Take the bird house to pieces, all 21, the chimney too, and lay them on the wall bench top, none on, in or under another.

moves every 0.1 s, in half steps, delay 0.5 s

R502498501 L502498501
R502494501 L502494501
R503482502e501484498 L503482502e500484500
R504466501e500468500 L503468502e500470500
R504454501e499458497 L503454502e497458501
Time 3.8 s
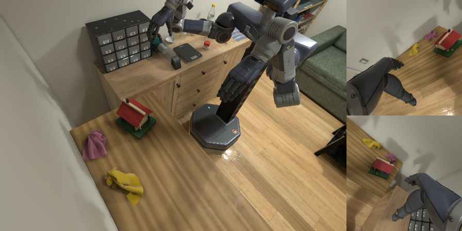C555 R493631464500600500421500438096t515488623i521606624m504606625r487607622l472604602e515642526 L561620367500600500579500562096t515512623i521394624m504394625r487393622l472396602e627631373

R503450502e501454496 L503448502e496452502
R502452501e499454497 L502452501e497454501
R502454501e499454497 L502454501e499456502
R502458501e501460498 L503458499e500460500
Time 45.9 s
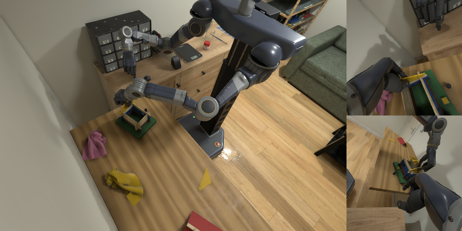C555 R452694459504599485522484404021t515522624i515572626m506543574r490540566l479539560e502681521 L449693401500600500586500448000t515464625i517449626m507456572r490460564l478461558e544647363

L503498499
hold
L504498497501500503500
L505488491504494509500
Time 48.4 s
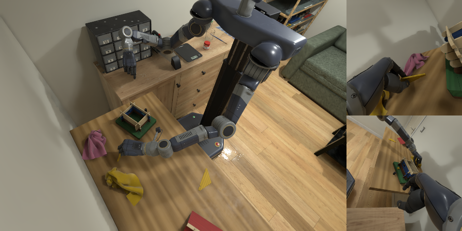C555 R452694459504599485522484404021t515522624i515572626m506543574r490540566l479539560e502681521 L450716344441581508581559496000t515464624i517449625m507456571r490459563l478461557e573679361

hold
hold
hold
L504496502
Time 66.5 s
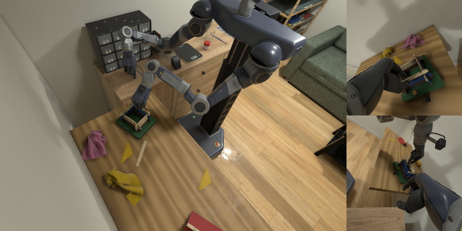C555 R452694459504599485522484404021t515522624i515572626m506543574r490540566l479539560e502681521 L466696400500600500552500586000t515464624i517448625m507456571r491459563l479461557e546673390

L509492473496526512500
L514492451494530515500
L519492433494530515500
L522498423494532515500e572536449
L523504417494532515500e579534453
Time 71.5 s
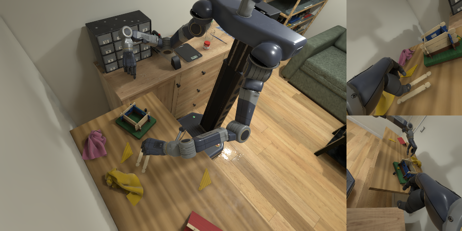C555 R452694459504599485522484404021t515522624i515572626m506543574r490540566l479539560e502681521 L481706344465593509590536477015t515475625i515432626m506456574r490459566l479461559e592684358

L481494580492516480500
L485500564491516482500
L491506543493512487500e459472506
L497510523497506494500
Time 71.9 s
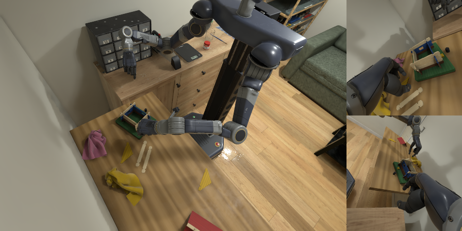C555 R452694459504599485522484404021t515522624i515572626m506543574r490540566l479539560e502681521 L476697364481598506591520463015t515475625i515432626m506456574r490459566l479461559e582676353

L501508507499502497500
hold
hold
L502498501
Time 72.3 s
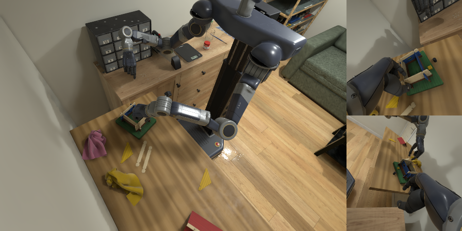C555 R452694459504599485522484404021t515522624i515572626m506543574r490540566l479539560e502681521 L472696381497600501587504451015t515475625i515432626m506456574r490459566l479461559e568669354

L502500501t500494500i500506500
L502506501
L502514501t500494500i500507500
L502520501t500494500i501507500
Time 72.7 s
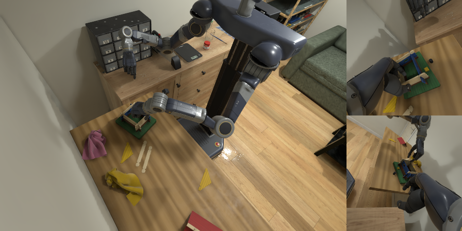C555 R452694459504599485522484404021t515522624i515572626m506543574r490540566l479539560e502681521 L471698384500600499586499449015t515475625i515432626m506456574r490459566l479461559e565667354

L503520499t500495500i501507500
L504514500t500495500i501507500
L503508499t500494499i501507499
L503504499t500494499
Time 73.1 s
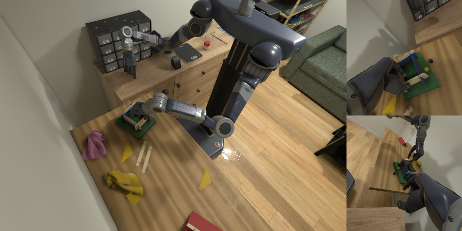C555 R452694459504599485522484404021t515522624i515572626m506543574r490540566l479539560e502681521 L471699385500600499586500449008t515470625i515437626m506456574r490459566l479461559e565667355

Lt500496500
Lt500497499i500504499m500500499
Lm500500498r500500498l500500498
Lm500500497
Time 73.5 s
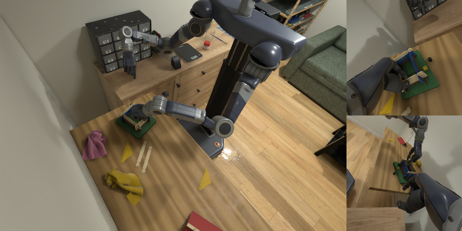C555 R452694459504599485522484404021t515522624i515572626m506543574r490540566l479539560e502681521 L471703385500600500586500449000t515464625i516445626m506456574r490459566l479461559e566669356

Lr500500498
L502496501
L502490501
L503484499
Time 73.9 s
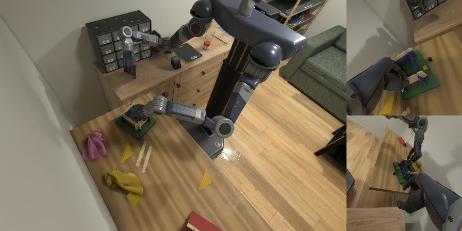C555 R452694459504599485522484404021t515522624i515572626m506543574r490540566l479539560e502681521 L471703385500600499586500449000t515462625i516447626m506456574r490459566l479461559e566669356

L503480499
L503478499
L504478502
L504486502
hold
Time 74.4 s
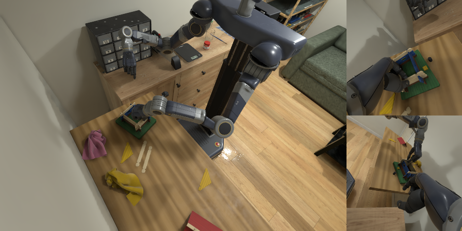C555 R452694459504599485522484404021t515522624i515572626m506543574r490540566l479539560e502681521 L471702385500600499586500449000t515463625i516447626m506456571r490459563l478461557e566669356

hold
L514494498507504508500
L530490500514506516500
L553498503517506520500
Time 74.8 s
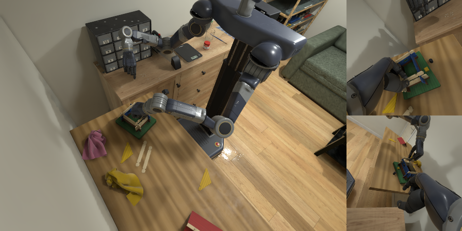C555 R452694459504599485522484404021t515522624i515572626m506543574r490540566l479539560e502681521 L471698385500600499586500449000t515463625i516447626m506456571r490459563l478461557e565667355

L573510507517506520500e590564513
L582530507517504520500e603572531
L582548507517506520500e605574557
L564564506517506520500e589566576
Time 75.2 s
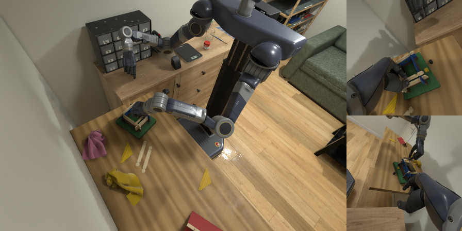C555 R452694459504599485522484404021t515522624i515572626m506543574r490540566l479539560e502681521 L472697385498600502585503448000t515463625i516447626m506456571r490459563l478461557e567669355

L543576504517506520500e565552579
L526574502517506520500
L514562498516506517500
L508544497510504512500
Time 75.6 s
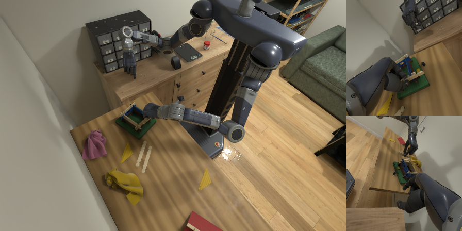C555 R452694459504599485522484404021t515522624i515572626m506543574r490540566l479539560e502681521 L485700386482597514581522446000t515463625i516447626m506456571r490459563l478461557e586682358

L505528498505502507500
L504514500
hold
hold
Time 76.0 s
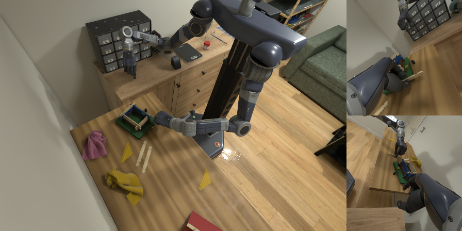C555 R452694459504599485522484404021t515522624i515572626m506543574r490540566l479539560e502681521 L495714388468591527574542447000t515463625i516447626m506456571r490459563l478461557e602695375

hold
Lt501498499i500502499
L503498499t501500500i500501500
Lt500502500i500498500
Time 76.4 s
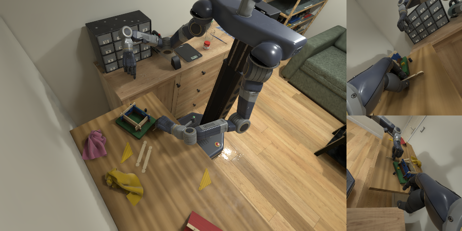C555 R452694459504599485522484404021t515522624i515572626m506543574r490540566l479539560e502681521 L496721388463587533570550448000t515463625i516447626m506456571r490459563l478461557e603697380

Lt500503500i500497500
Lt500504500i500496500
Lt500507500i499488500m500500501r500500501l500500501
Lt500511500i498485500m500500502r500500502
Li499487499l500500502
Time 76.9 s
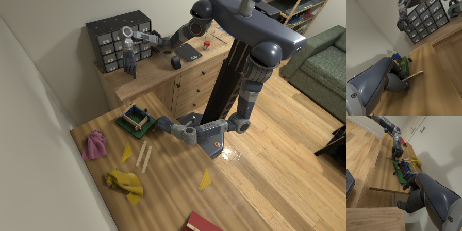C555 R452694459504599485522484404021t515522624i515572626m506543574r490540566l479539560e502681521 L496721388463587533570549448000t515463624i516447626m506456571r490459563l478461557e603697380

L503500499t500510500i499493499m500500502l501500501
Lt500510500r500500501l501500501
hold
Lt500509501
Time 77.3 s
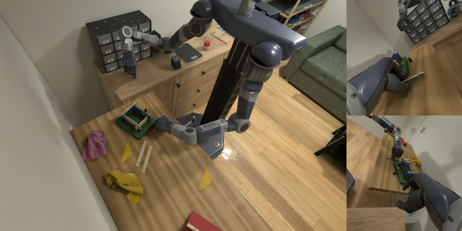C555 R452694459504599485522484404021t515522624i515572626m506543574r490540566l479539560e502681521 L496721388463587533570549448002t515467624i516445627m506456571r490459564l478461557e603697380

L505502498t499509501
L506502497t499509502
L509500496
L513496493t499509502
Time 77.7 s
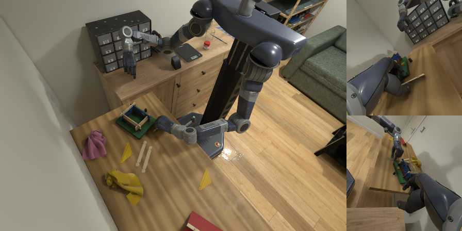C555 R452694459504599485522484404021t515522624i515572626m506543574r490540566l479539560e502681521 L496721388463587533570550448013t515473623i515433625m506456574r490459565l479461559e603696380

L514492491
L514484491
L510472494496500498500
L503458499493498492500t500494500
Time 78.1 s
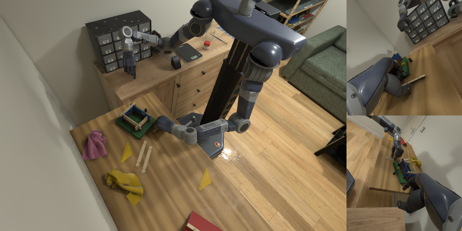C555 R452694459504599485522484404021t515522624i515572626m506543574r490540566l479539560e502681521 L496721388463587533570550448015t516475623i515433625m506456574r490460566l479461559e603697380

L493440505491498486500t501491499e487480451
L482420509490496486500e473468430
L467414512488496485500
L445422519488496485500t500498500
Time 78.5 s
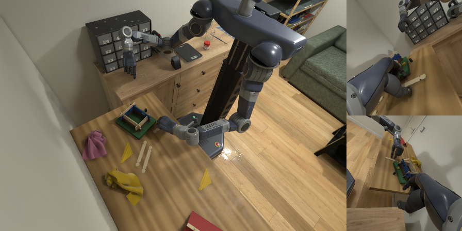C555 R452694459504599485522484404021t515522624i515572626m506543574r490540566l479539560e502681521 L498719386463587533570549448023t515482625i515433625m506456574r490460566l479461559e604697381

L426440525489496487500
L410462530489496487500
L402478532489496487500
L400488531489494487500
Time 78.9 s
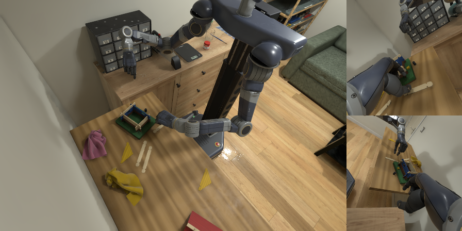C555 R452693459504599485522484404021t515522624i515572626m506543574r490540566l479539560e502681521 L497706386470592526575540447016t515476625i515433625m506456574r490460566l479461559e601693371

L402494532489494487500
L406500530489496487500
L417508525489496487500e409434536
L435520520489494487500
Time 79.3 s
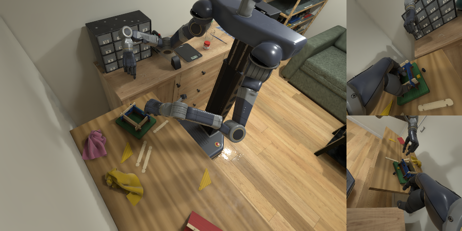C555 R452694459504599485522484404021t515522624i515572626m506543574r490540566l479539560e502681521 L481693391481597516580525445014t515474624i515433625m506456574r490460566l479461559e581679357

L458526512489494490500
L480528503494498495500
L496522498496498498500
hold
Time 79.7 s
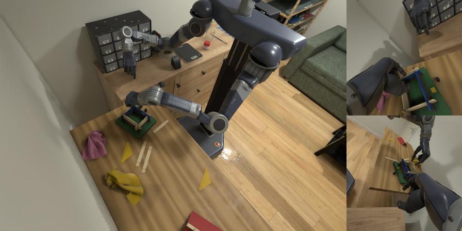C555 R452694459504599485522484404021t515522624i515572626m506543574r490540566l479539560e502681521 L459691398491599507584511446014t515474624i515433625m506456574r490459566l479461559e556664360

L505504498500500500500
L504500497
hold
L503504499t500495500i500504500
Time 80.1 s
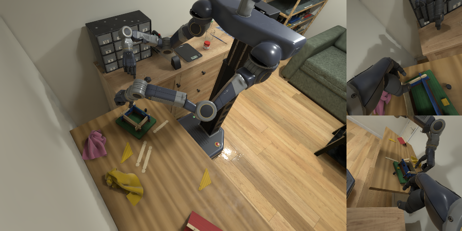C555 R452694459504599485522484404021t515522624i515572626m506543574r490540566l479539560e502681521 L448696401500600500585501448014t515474624i515433625m506456574r490459566l479461559e544656367

L505512498
L505518498t500495500i500505500
L504520497t499495500i500505500
L503518499t499496500i500505500
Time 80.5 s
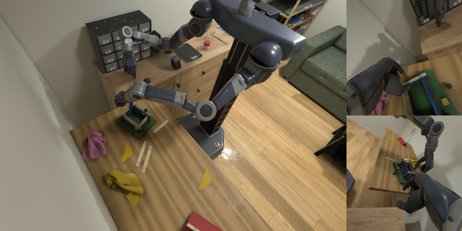C555 R452694459504599485522484404021t515522624i515572626m506543574r490540566l479539560e502681521 L448697401500600500586500448014t515474624i515433625m506456574r490459566l479461559e544656368

L503512499t500495500i501505500
L503506499t500495500i500505500
Lt500495500i500505500
Lt500495500i500505500
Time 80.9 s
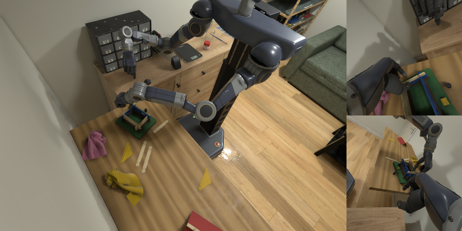C555 R452694459504599485522484404021t515522624i515572626m506543574r490540566l479539560e502681521 L449700401500600500586500448008t515469624i515437625m506456574r490459566l479461559e545657368

Lt500495500i501506500
Lt500497499i500503499
Li501503498m500500498r500500498l500500499
L504496500l500500498
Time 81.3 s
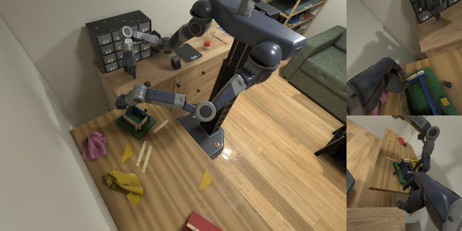C555 R452694459504599485522484404021t515522624i515572626m506543574r490540566l479539560e502681521 L448703400500600500586500448000t515464625i516442626m506456574r490459566l479461559e545659369

L504492500m500500497r500500497
L503488499l500500498
L503482499
L504480500
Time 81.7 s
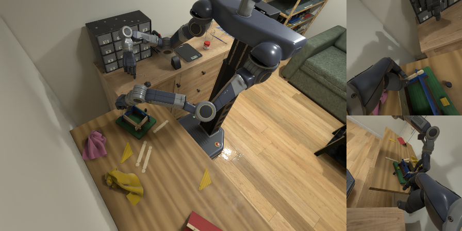C555 R452694459504599485522484404021t515522624i515572626m506543574r490540566l479539560e502681521 L448703400500600500586500448000t515461625i516446626m506456574r490459566l479461559e545659369

L504478500
L503482499
L503490499
hold
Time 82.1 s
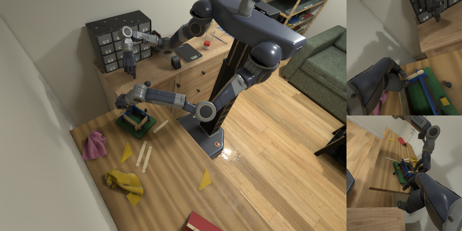C555 R452694459504599485522484404021t515522624i515572626m506543574r490540566l479539560e502681521 L448702400500600500586500449000t515461625i517445625m506456571r490460563l478461557e545658368

hold
L511488497504502505500
L523478491508504511500
L546476481510504514500t501497499i500502500
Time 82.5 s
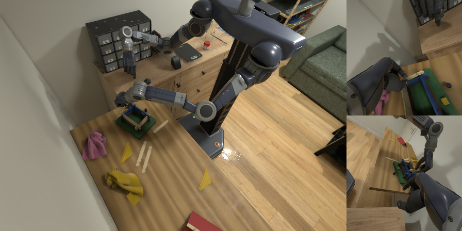C555 R452694459504599485522484404021t515522624i515572626m506543574r490540566l479539560e502681521 L449698400500600500586500448000t515461625i517445625m506456571r490460563l478461557e545657368

L570478473511504513500e570542453
L587486467511504513500e587550455
L598496463511504513500e598558468
L604504461511504510500
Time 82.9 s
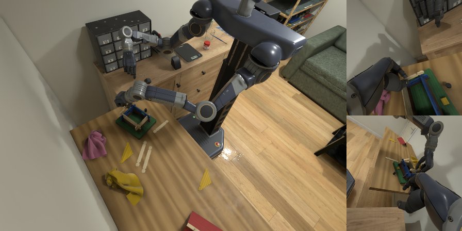C555 R452694459504599485522484404021t515522624i515572626m506543574r490540566l479539560e502681521 L449697400499600501585502448000t515461625i517445625m506456571r490460563l478461557e546657367

L604508461511504510500
L603512463511504510500
L600518464510504512500
L590538466510504512500
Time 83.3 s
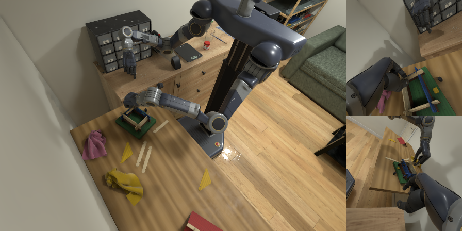C555 R452694459504599485522484404021t515522624i515572626m506543574r490540566l479539560e502681521 L462692395488599509583515446000t515461624i516445626m506456571r490460563l478461557e561667357

L578558471512506511500e581550560
L556578479512506511500e559540565
L533588488510504512500e535532563
L516582495510504512500
